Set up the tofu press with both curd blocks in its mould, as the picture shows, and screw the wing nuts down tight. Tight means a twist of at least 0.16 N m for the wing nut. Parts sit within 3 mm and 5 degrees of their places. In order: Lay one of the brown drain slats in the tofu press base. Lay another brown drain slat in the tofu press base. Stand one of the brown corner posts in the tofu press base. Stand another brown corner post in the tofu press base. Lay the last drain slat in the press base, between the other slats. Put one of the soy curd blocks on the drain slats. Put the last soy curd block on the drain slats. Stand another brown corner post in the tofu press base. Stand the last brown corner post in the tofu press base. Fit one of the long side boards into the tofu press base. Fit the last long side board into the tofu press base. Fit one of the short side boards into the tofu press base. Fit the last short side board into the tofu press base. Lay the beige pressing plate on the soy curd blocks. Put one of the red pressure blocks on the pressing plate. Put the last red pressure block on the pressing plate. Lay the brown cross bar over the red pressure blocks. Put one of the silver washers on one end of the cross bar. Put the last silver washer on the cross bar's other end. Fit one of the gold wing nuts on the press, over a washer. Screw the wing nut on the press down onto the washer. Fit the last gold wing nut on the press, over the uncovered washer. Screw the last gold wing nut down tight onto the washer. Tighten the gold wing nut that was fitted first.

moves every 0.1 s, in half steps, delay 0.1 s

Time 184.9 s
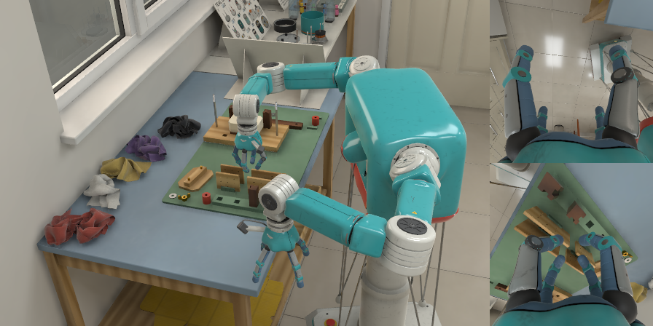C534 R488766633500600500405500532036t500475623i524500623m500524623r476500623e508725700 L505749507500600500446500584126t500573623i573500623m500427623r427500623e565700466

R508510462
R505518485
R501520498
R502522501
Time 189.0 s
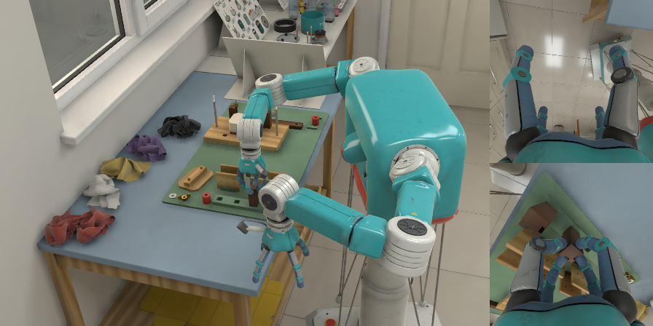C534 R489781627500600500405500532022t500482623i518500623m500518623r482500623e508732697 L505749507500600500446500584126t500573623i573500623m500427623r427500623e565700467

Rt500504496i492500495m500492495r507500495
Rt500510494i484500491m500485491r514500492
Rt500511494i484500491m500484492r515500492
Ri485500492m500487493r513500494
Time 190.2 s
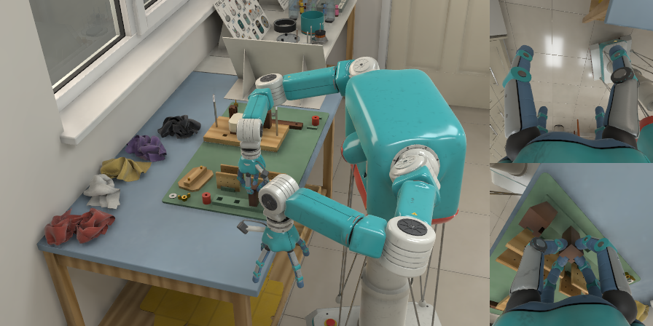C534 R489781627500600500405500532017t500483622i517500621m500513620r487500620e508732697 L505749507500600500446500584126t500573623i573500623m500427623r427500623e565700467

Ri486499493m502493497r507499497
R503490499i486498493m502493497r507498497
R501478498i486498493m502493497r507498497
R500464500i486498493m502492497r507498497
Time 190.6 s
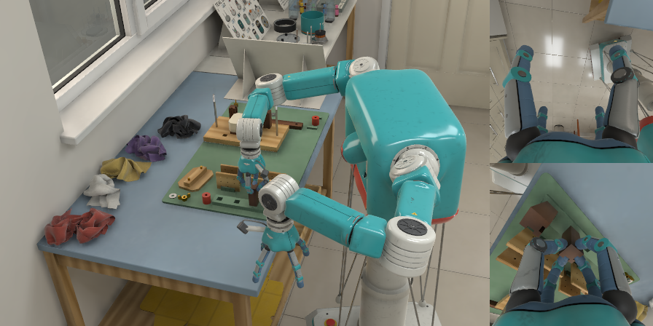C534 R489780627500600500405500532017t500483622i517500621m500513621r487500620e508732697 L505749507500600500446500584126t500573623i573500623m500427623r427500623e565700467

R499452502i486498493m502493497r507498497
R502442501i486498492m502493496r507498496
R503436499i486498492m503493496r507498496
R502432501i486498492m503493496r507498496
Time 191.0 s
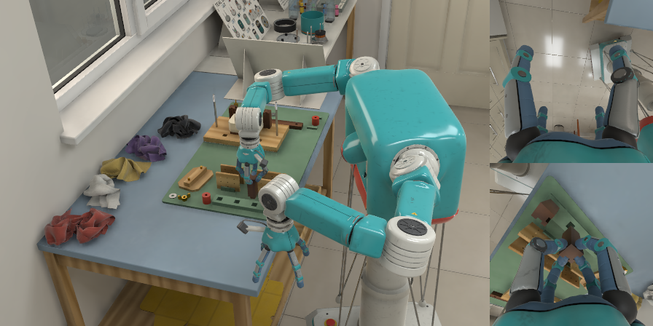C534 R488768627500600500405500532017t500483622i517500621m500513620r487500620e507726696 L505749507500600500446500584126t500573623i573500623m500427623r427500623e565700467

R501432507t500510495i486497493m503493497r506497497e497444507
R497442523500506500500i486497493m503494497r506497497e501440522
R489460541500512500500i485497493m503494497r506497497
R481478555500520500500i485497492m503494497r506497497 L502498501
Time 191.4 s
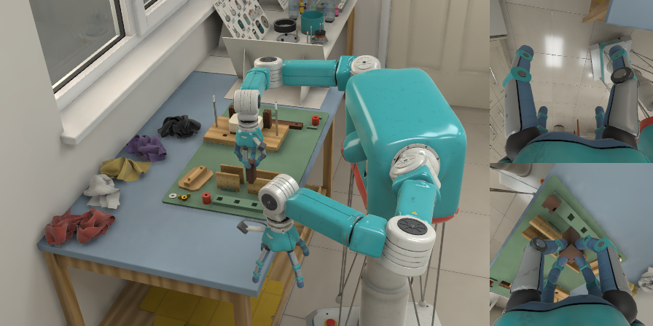C534 R487757632500600500407500536017t500483622i517500621m500513620r487500620e507716701 L506749507500600500446500584126t500573623i573500623m500427623r427500623e565700466

R476486559500528500500i485497492m503494497r506497497
R478494560500534500500i485497492m503494497r505497497
R480500561500536500500i485497492m503494497r505497497
R478500560500536500500t501511495i485497492m503494498r505497498
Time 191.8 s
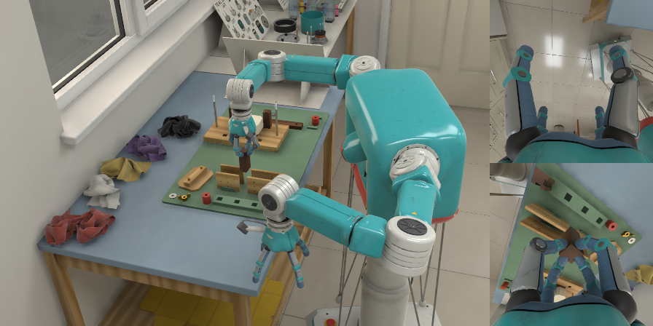C534 R482756645500600500418500557017t500483622i517500621m500513620r487500620e511715711 L505749507500600500446500584126t500573623i573500623m500427623r427500623e565700466

R477498562500534500500i484497492m504494498r505497498
R477496562500534500500i484497492m504494498r505497498
R477496564502536501500t501511494i484497491m504494497r506497497
R477498564502536501500t501511494i484497491m504494496r506496497
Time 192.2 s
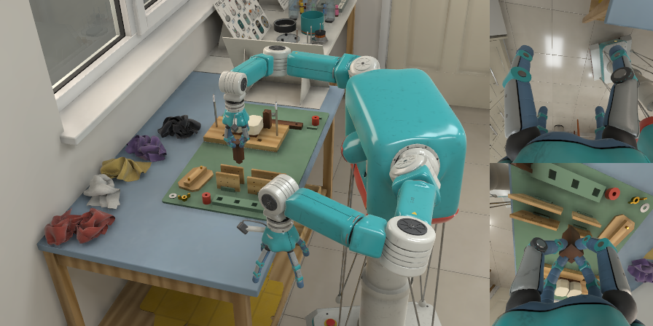C534 R477756659500600500436500577017t500483622i517500621m500513621r486500620e515715719 L505749507500600500446500584126t500573623i573500623m500427623r427500623e565700466

R478496565500534500500t501512494i483497491m504493496r506496497
R480494566500534500500t501512494i483497491m504493497r506496497
R481496564500534500500t501512493i482496490m504493497r507496497
R481498564500534500500t501513493i482496490m504493497r507496497e522490529
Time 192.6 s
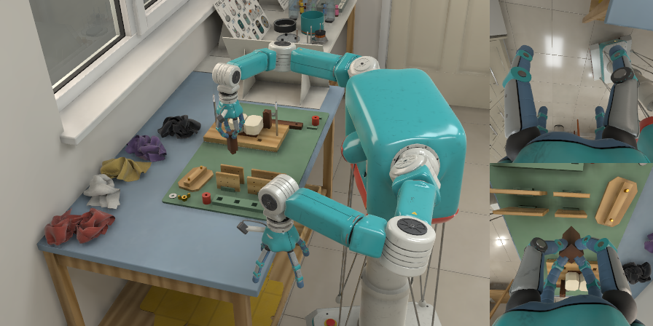C534 R472756673500600500458500591016t500483622i517500621m500513621r486500620e520715726 L505749507500600500446500584126t500573623i573500623m500427623r427500623e565700466

R481498564500536500500t501513493i481496490m504492496r507496497
R482498562502536501500t501512493i481496489m504492496r507496496
R482498562502534501500t501512493i481496489m504493496r507496497
R485498563500534500500t501512493i482496490m504493496r506496497
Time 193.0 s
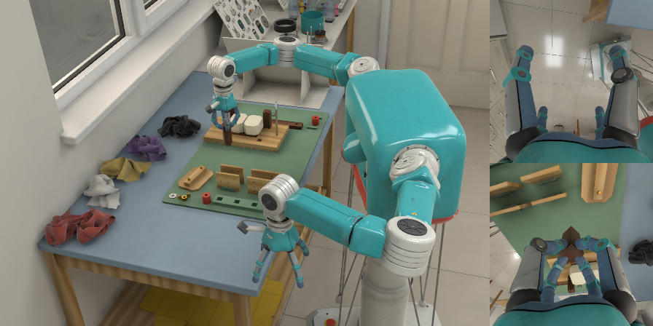C534 R467757687500600500484500599016t500483622i516500621m500513620r487500620e524713731 L505749507500600500446500584126t500573623i573500623m500427623r427500623e565700467

R489498565500534500500t501512493i482496490m505493497r506496497
R496498550500526500500t501513493i482496490m505493497r506496497
R499496523t501513493i482496489m505493497r506496497
R500496504502504501500t501512493i482496489m505493496r506495497
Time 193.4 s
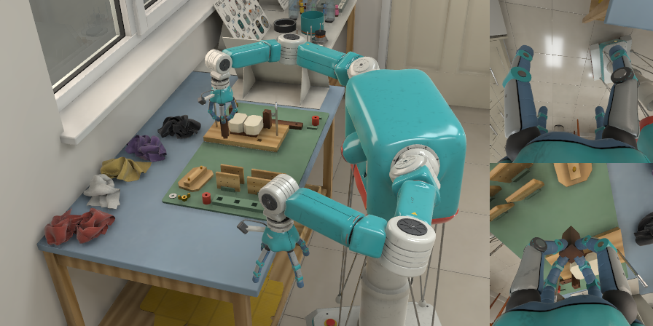C534 R465757697500600500502500600016t500483621i516500621m500513620r487500620e527713734 L505749507500600500446500584126t500573623i573500623m500427623r427500623e565700467

Rt501512494i482496490m505493497r506495498
R503496499t501513493i483496490m505494497r506495497
Rt501513493i483496490m505494497r506495497
R501496513499508502500t501513493i483496490m505494497r506495497
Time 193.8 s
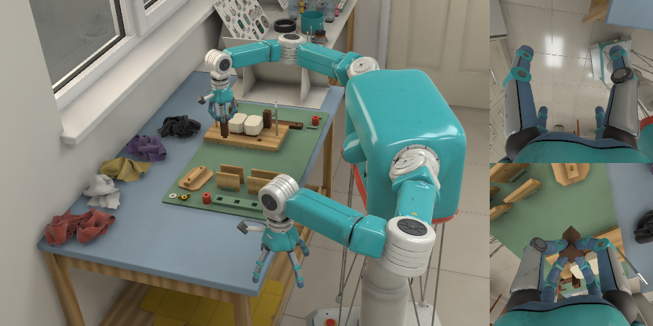C534 R465757697500600501503499600016t500483621i516500621m500513620r487500620e527713734 L505749507500600500446500584126t500573623i573500623m500427623r427500623e565700467

R498500540497522501500t501513493i482496490m505494497r505495497
R498502560498532499500t501513493i482495490m505494497r505495497
R498502565500534500500t501513493i482495490m505494497r505495498
R500502565502530501500t501513493i482495490m505494497r505495498
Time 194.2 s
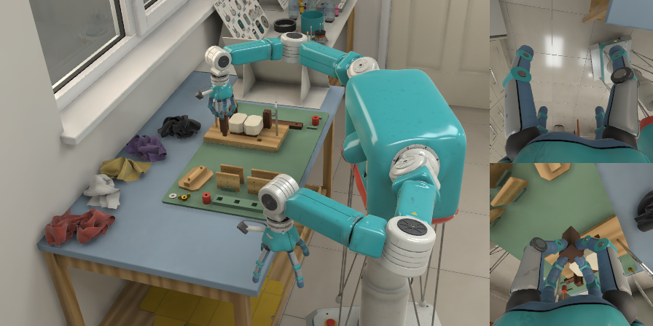C534 R465758708500600500524500597016t500483621i516500621m500513620r486500620e530713738 L505749507500600500446500584126t500573623i573500623m500427623r427500623e565700467

R499500567500522500500t501513493i482495490m505494497r505495498
R498500569500514500500t501513494i482495490m506494498r505495498
R495500567t501513493i482495489m506494497r505495497
R494506559t501513493i482495490m506494498r505495498e508494506
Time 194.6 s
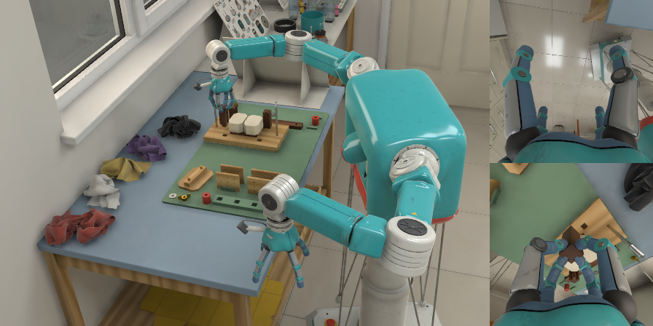C534 R464759723500600500535500594016t500484622i516500621m500513621r486500620e534713741 L505749507500600500446500584126t500573623i573500623m500427623r427500623e565700467

R494518543t501513493i482495490m506494498r505495498
R497526527t501513493i482495490m506495498r505494498
R500528511t501513493i481495489m506495497r505494498
R502522501t501513493i481495489m506495497r505494498
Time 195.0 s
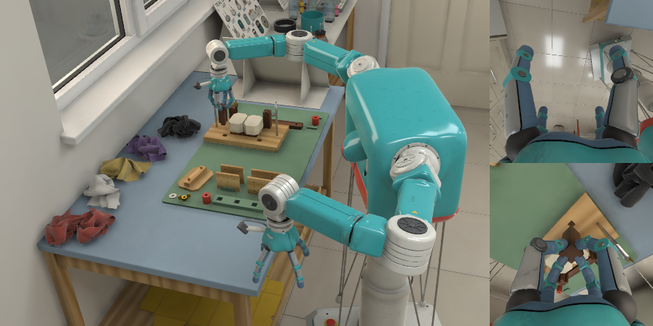C534 R463765729500600500534500594016t500484622i516500621m500513621r486500621e535714741 L505750507500600500446500584126t500573623i573500623m500427623r427500623e565700466

R503520499t501513493i482495490m506495498r505494498
R503518499t501513493i482495490m506495498r505494498
R503514499t501513493i482495490m506495498r505494498
R503510499t501513493i482495490m506495498r505494498
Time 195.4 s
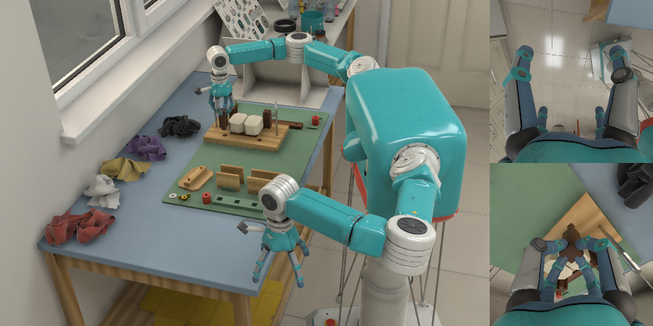C534 R463769729500600500534500594016t500484622i516500621m500513621r486500621e535716741 L505749507500600500446500584126t500573623i573500623m500427623r427500623e565700466

R502508501t501513493i482495490m506495498r505494498
R504506502t501513493i482494490m506495498r505494498
R504502502t501513492i482494489m506495497r505494497
R502500501t501513492i482494489m506495497r505494497
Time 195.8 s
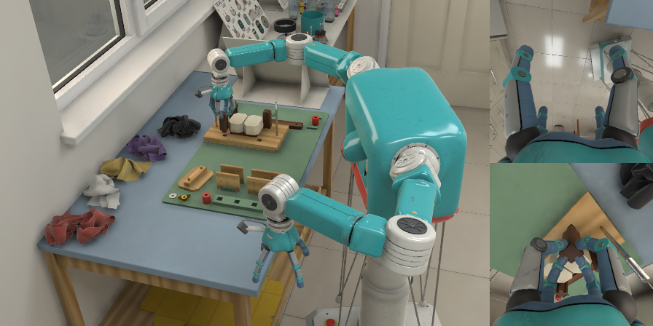C534 R463772729500600500534500594016t500484622i516500621m500513621r486500621e535717742 L505749507500600500446500584126t500573623i573500623m500427623r427500623e565700466

R500500500t501513493i482494489m506495497r505494497
R501502498t501512494i483494490m506495498r504494498
R501502498t501512493i483494490m506495498r504494498
Rt501513493i482494490m506495498r504494498
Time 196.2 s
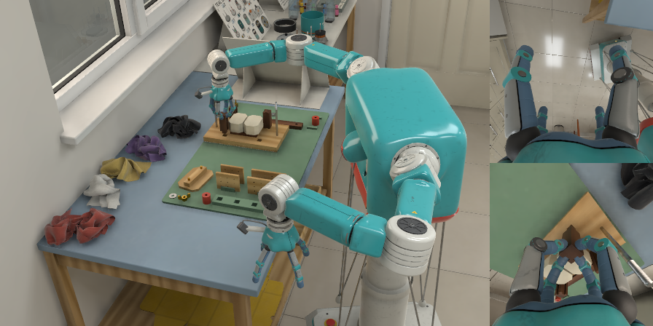C534 R463773729500600500534500594016t500483621i516500621m500513620r486500620e535717741 L505749507500600500446500584126t500573623i573500623m500427623r427500623e565700466

R502498501t501513493i482494490m506495498r505494498
Rt501513493i482494490m506495498r505494498
Rt501513493i482494490m506495498r505494498
Rt501513493i482494490m506495498r505494498
Rt501513493i482494490m506495498r505494498
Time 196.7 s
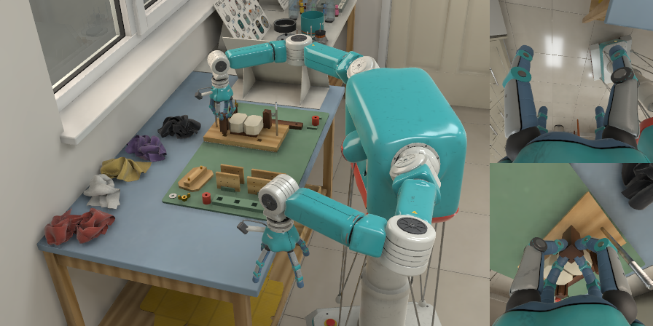C534 R463773729500600500534500594016t500484621i516500621m500513621r486500621e535718741 L505749507500600500446500584126t500573623i573500623m500427623r427500623e565700466

Rt501513493i482494490m506495498r505494498
Rt501513493i482494490m506495498r505494498
R502500501t501513493i482494490m506495498r505494498
R500502500t501513493i482494490m506495498r505494498
R500502500501500498500t501513493i482494490m506495498r505494498
R500500500t501513493i482494490m506495498r505494498
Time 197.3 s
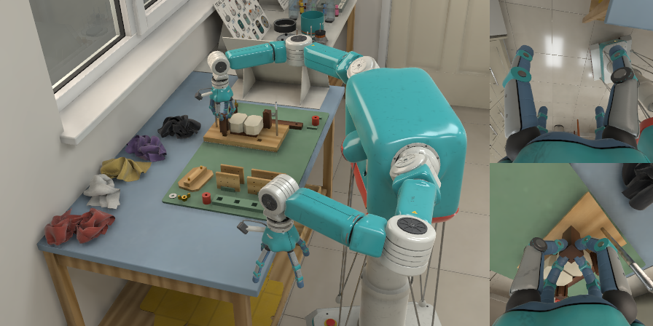C534 R463774729501600500534499594016t500484621i516500621m500513621r486500621e535718741 L505749507500600500446500584126t500573623i573500623m500427623r427500623e565700466

R501500498t501513493i482494490m506495497r505494497
R501500498500502500500t501513493i482494490m506495497r505494497
Rt501512493i482494490m506495497r505494497
Rt501512493i483494490m506495498r504494498
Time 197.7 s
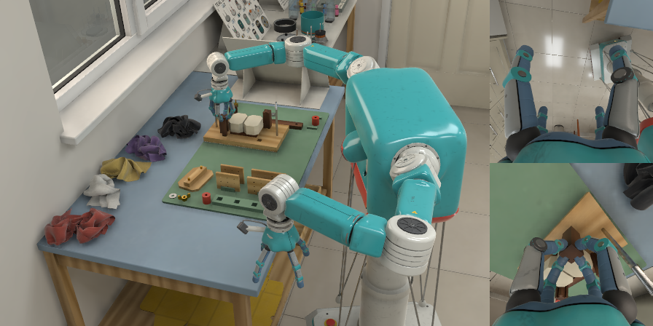C534 R463775729501600501535499594016t500484621i516500621m500513620r486500620e534718741 L505749507500600500446500584126t500573623i573500623m500427623r427500623e565700466

R502496501t501513493i483494490m506495498r504494498
Rt501513493i482494490m506495498r504494498
Rt501512493i482494490m506495498r505494498
Rt501512494i482494490m506495498r505494498
Rt501512493i482494490m506495498r505494498
R502498501t501513493i482494490m506495498r505494498
Rt501513493i482494490m506495498r505494498
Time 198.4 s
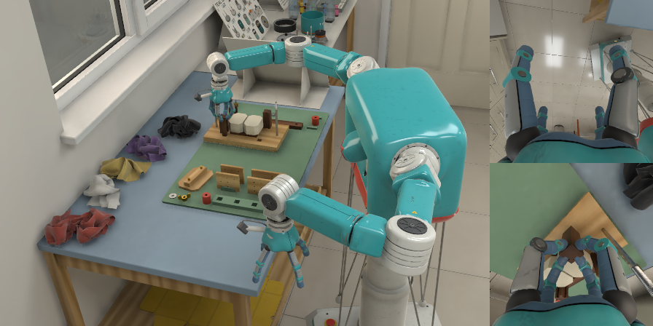C534 R463775729501600501535499594016t500484621i516500621m500513620r486500620e534718741 L505749507500600500446500584126t500573623i573500623m500427623r427500623e565700466

R502498501500498500500t501513493i482494490m506495498r505494498
Rt501512494i482494490m506495498r505494498
R502498501t501512494i482494490m506495498r505494498
R502500501t501513493i482494490m506495498r505494498
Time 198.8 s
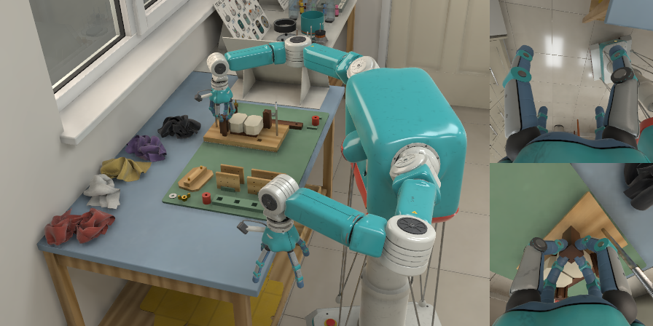C534 R463775729501600501534499594016t500483621i516500621m500513621r486500620e534719741 L505749507500600500446500584126t500573623i573500623m500427623r427500623e565700466

R502502501t501514493i482494490m506495498r505494498
R502502501t501513493i482494490m506495498r505494498
R503502499t501512493i482494490m506495497r505494497
R503500499t501512493i482494490m506495497r505494497
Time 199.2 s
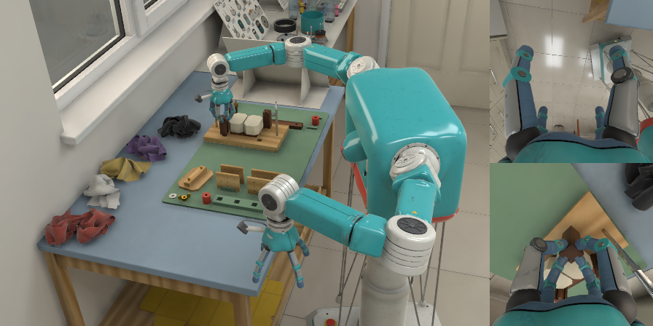C534 R463776729501600501534499594016t500484621i516500621m500513621r486500621e534719741 L505749507500600500446500584126t500573623i573500623m500427623r427500623e565700466

R500500500t501512493i482494490m506495497r505494497
R500502500t501512493i483494490m506495498r505494498
R502502501t501512493i483494490m506495498r505494498
R502502501t501513493i482494490m506495498r504494498
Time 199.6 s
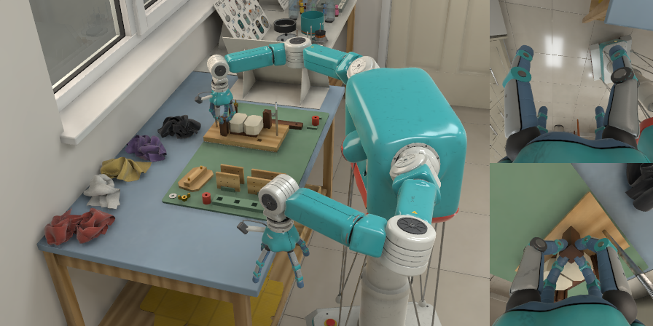C534 R463777729501600501534499594016t500484621i516500621m500513620r486500620e534720741 L505749507500600500446500584126t500573623i573500623m500427623r427500623e565700466

Rt501513493i482494490m506495498r505494498
R503500499t501512494i482494490m506495498r505494498
R503502499t501512494i482494490m506495498r505494498
R503502499t501513493i482494490m506495498r505494498
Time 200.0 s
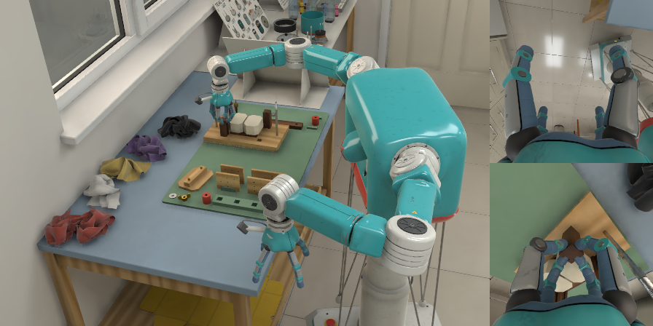C534 R463778729501600501534499594016t500483621i516500621m500513621r486500620e534720741 L505749507500600500446500584126t500573623i573500623m500427623r427500623e565700466

R503502499t501513493i483494490m506495498r505494498
R503504499t501513493i483494491m506495498r505494498
Rt501513494i483494491m506495498r505494498
R502498501t501512494i483494491m506495498r504494498
Rt501512494i483494491m506495498r504494498
Rt501513493i482494490m506495498r504494498
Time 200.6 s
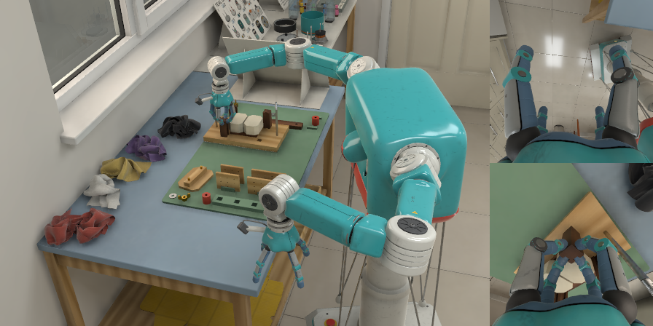C534 R463778729501600501534499594016t500484622i516500621m500513621r486500620e534720741 L505749507500600500446500584126t500573623i573500623m500427623r427500623e565700466

Rt501513493i482494490m506495498r505494498
Rt501513493i482494490m506495498r505494498
Rt501512493i482494490m506495498r505494498
Rt501511494i485496492m505496498r504495498
Rt500505498i493498497m502498499r502498499
R502498501t500499500i501500500m500501500r499500500
Rt500498500i502500500m500502500r498500500
Rt500497500i503500500m500503500r497500500
Rt500497500i503500500m500505501r495500501
Rt500491501i509500501m500514502r487500502
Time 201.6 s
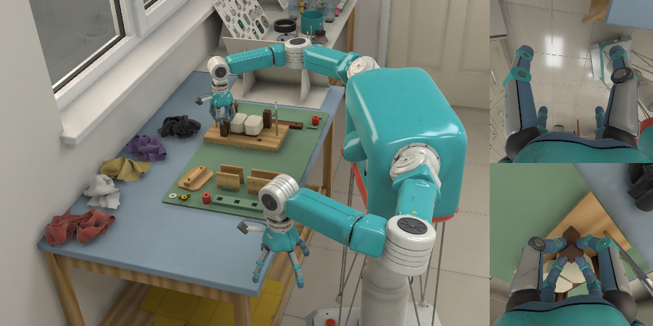C534 R463778729501600501534499594021t500480622i520500621m500514620r485500620e534720741 L505749507500600500446500584126t500573623i573500623m500427623r427500623e565700466

Ri509500501m500517503r485500502
Rt500493501i507500501r488500502
Ri504500501m500506501r495500501
Rm500501501
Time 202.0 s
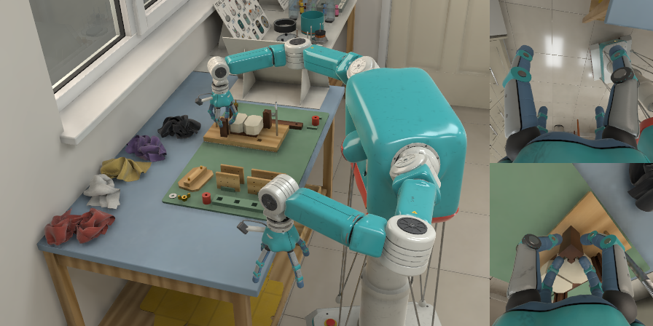C534 R463779729501600501534499594045t500472623i528500622m500530623r471500623e534720741 L505749507500600500446500584126t500573623i573500623m500427623r427500623e565700466

R502494501m500499500
R500484500
R501472498
R502460494
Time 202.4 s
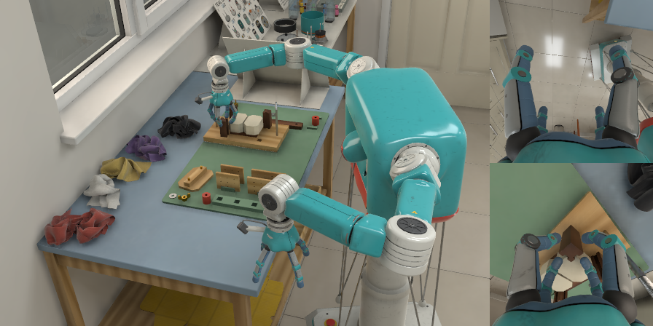C534 R463776729501600501534499594045t500471623i529500623m500530623r470500623e534719741 L505749507500600500446500584126t500573623i573500623m500427623r427500623e565700466

R504450491
R509454474
R518470453
R522484440
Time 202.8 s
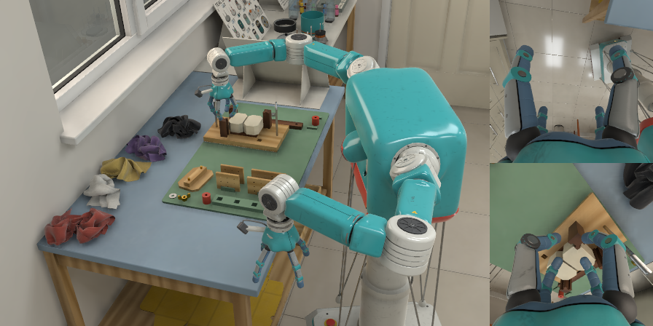C534 R465768723501600501534499594045t500471623i529500623m500530623r470500623e535716741 L505749507500600500446500584126t500573623i573500623m500427623r427500623e565700466

R523492436
R523494436500488500500
R526494435500474500500
R528496436498468499500
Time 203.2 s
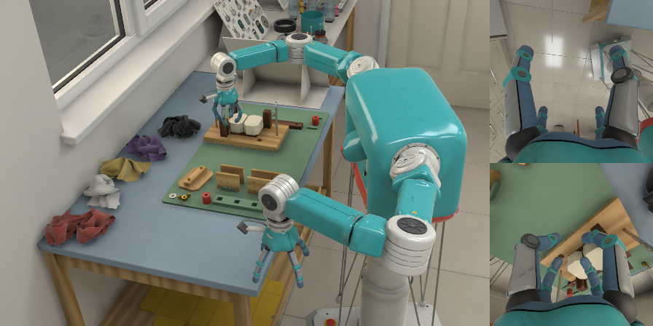C534 R470767709501600501525499597045t500471623i529500623m500530623r470500623e535716741 L505749507500600500446500584126t500573623i573500623m500427623r427500623e565700466

R528498436498464499500
R526498435500464500500e489498491
R524498434500464500500
R523496436498464499500
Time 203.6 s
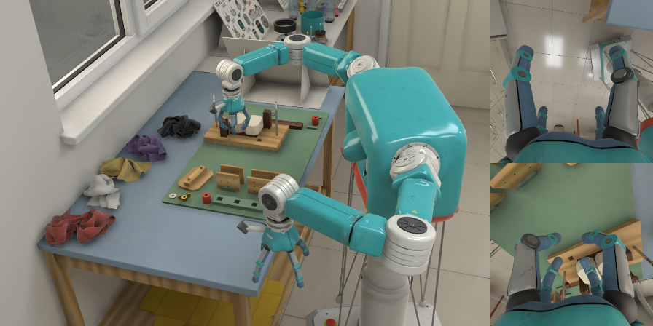C534 R475767695500600501499499600045t500471623i529500623m500530623r470500623e532717739 L505749507500600500446500584126t500573623i573500623m500427623r427500623e565699466

R523498436498464499500
R524498434499464502500
R527496433500464500500
R528494436498464499500
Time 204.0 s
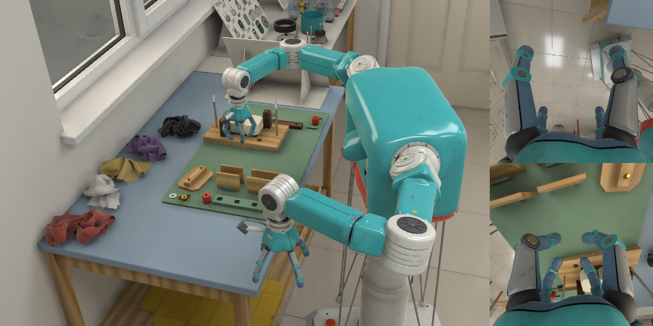C534 R481767680500600501471499596045t500471623i529500623m500530623r470500623e528719735 L505749507500600500446500584126t500573623i573500623m500427623r427500623e565699466

R527496438498464499500
R525498439500464500500
R525498437500464500500
R526498435500464500500
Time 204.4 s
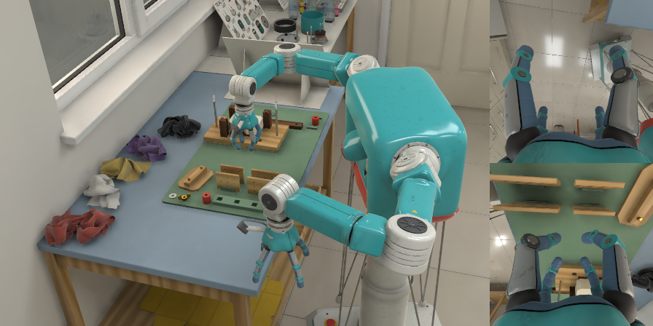C534 R486768667500600500446500584045t500471623i529500623m500530623r470500623e522721729 L505749507500600500446500584126t500573623i573500623m500427623r427500623e565699466

R524498434500464500500
R524496434498464499500
R525496439498464499500
R518496460500476500500
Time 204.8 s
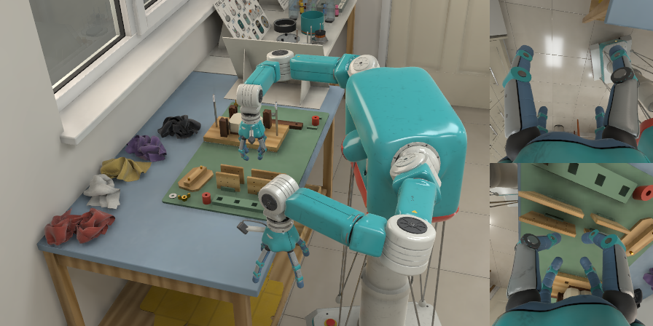C534 R491768652501600500425500566045t500471623i529500623m500530623r470500623e516723720 L505749507500600500446500584126t500573623i573500623m500427623r427500623e565699466

R507496483
hold
hold
R511494474499484502500 Le500510500
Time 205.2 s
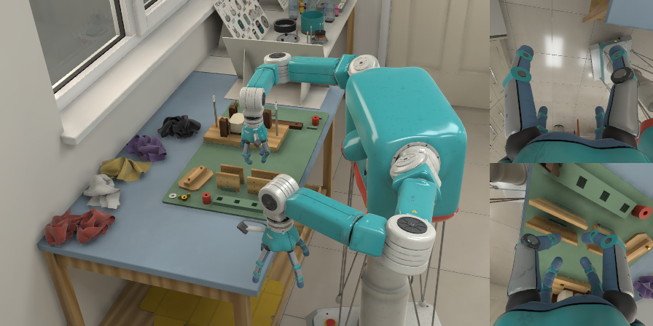C534 R492768650500600500423500563045t500471623i529500623m500530623r470500623e515723718 L505749507500600500446500584126t500573623i573500623m500427623r427500623e565699466

R523494447499468502500
R527494433500464500500
R525494432500466500500
R528498436500470500500
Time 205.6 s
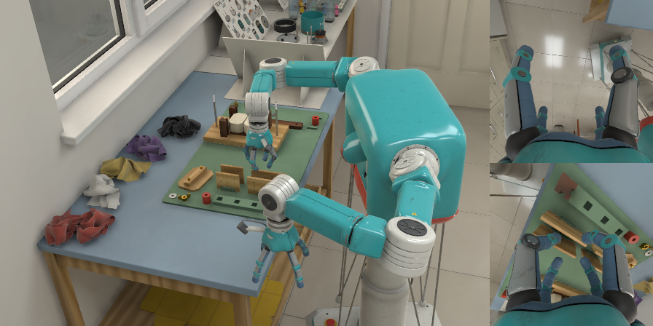C534 R497767637500600500409500542045t500471623i529500623m500530623r470500623e510724708 L505749507500600500446500584126t500573623i573500623m500427623r427500623e565700466

R529498438500478500500
R525496443500488500500
R522498450 L502498501
R514504467
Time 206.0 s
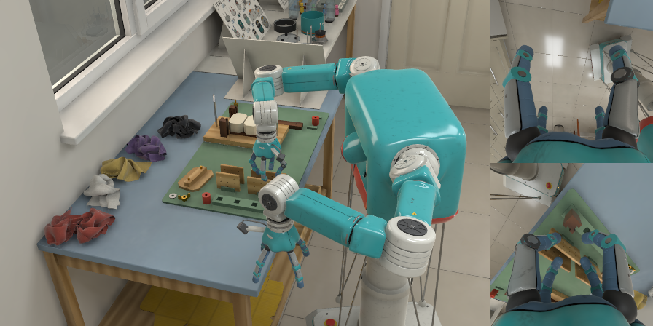C534 R502767625500600500405500532045t500471623i529500623m500530623r470500623e506725696 L505749507500600500446500584126t500573623i573500623m500427623r427500623e565700466

R508512482
R503518493
R501518498
R503516499
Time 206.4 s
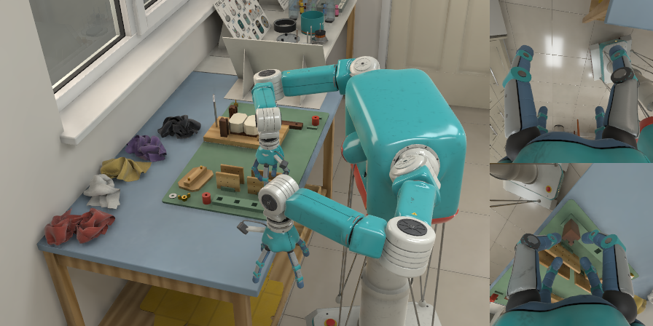C534 R503772622500600500405500533045t500471623i529500623m500530623r470500623e506727694 L505750507500600500446500584126t500573623i573500623m500427623r427500623e565700466

R503514499
R503510499
R503506499
R503506499
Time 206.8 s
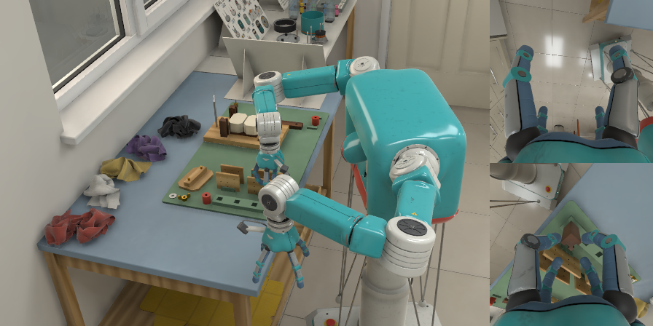C534 R503775622500600500405500533045t500471623i529500623m500530623r470500623e507729694 L505750507500600500446500584126t500573623i573500623m500427623r427500623e565700466

R502504501
R502502501
R502500501
R502500501
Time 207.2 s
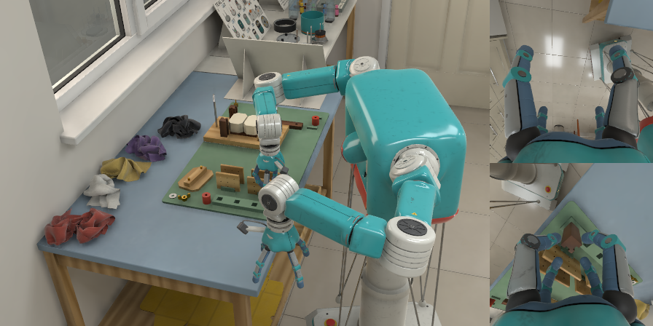C534 R503776622500600500405500533045t500471623i529500623m500530623r470500623e507730694 L505750507500600500446500584126t500573623i573500623m500427623r427500623e565700466

R500500500
hold
R502498501
hold
hold
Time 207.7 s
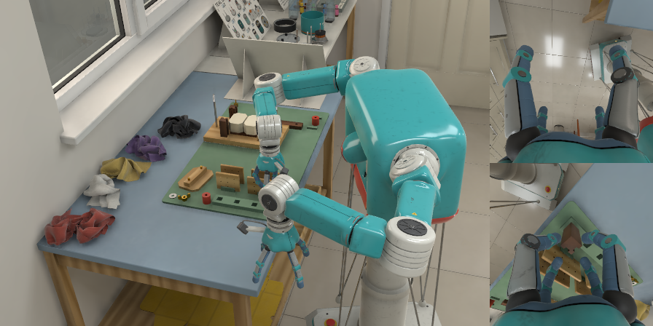C534 R503777622500600500405500533045t500471623i529500623m500530623r470500623e507730694 L505750507500600500446500584126t500573623i573500623m500427623r427500623e565700466

hold
R503498499
R503500499
hold
R502500501
R502502501
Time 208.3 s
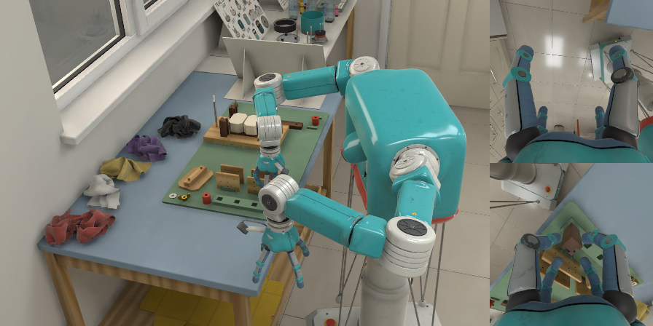C534 R503777622500600500405500533045t500471623i529500623m500530623r470500623e507731694 L505750507500600500446500584126t500573623i573500623m500427623r427500623e565700466

R502506501
R500506500
R500508500
R502508501
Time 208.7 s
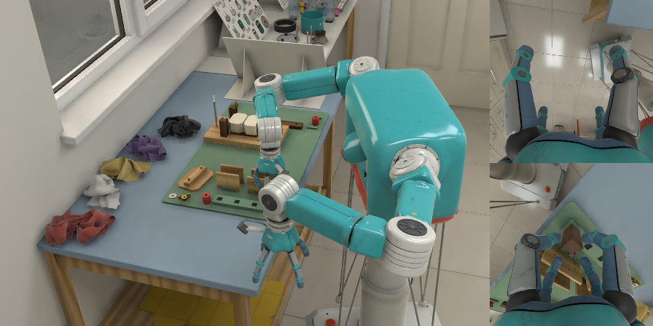C534 R503779622500600500405500533045t500471623i529500623m500530623r470500623e507732694 L505750507500600500446500584126t500573623i573500623m500427623r427500623e565700466

R502506501
R502506501
R503506499
R503502499
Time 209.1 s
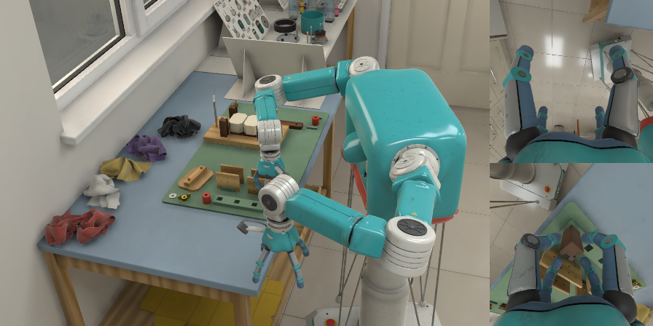C534 R503781622500600500405500533045t500471623i529500623m500530623r470500623e508733694 L505750507500600500446500584126t500573623i573500623m500427623r427500623e565700466

hold
hold
Rt500508500i492500500m500492500r508500500
Rt500512500i488500500m500488500r511500500
Rt500512500i488500500m500488500r512500500
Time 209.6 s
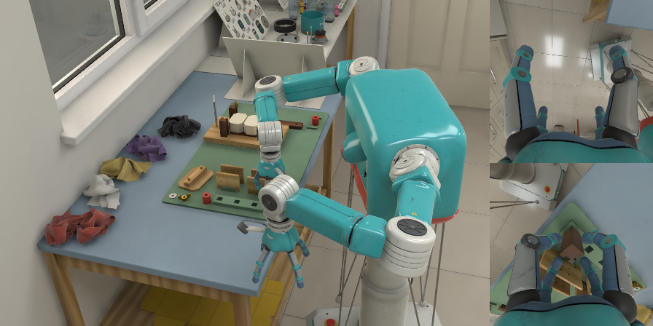C534 R503782622500600500405500533038t500475623i526500623m500526623r473500623e508733694 L505750507500600500446500584126t500573623i573500623m500427623r427500623e565700466

Rt500508500i489500500m500488500r512500500
Rt500505500i495500500m500495500r505500500
Rt500501499i498500499m500498499r501500499
R502498501t500507496i490500495m500491495r508500495
